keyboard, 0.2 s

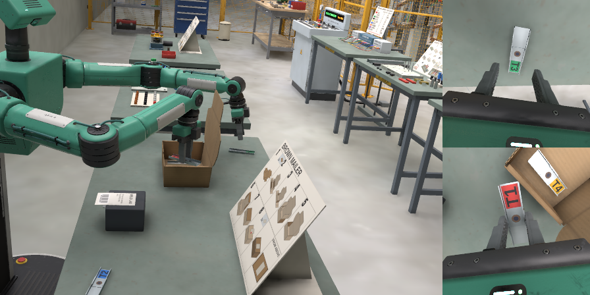R -68 628 1492, 0 100 0, 46 0 89, 29. L 142 679 1909, 21 98 -3, 14 0 99, 55. Base. Camera 760, 3 36 93, 100 -8 0

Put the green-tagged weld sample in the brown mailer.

R> a3 r1 w51 q13 x11
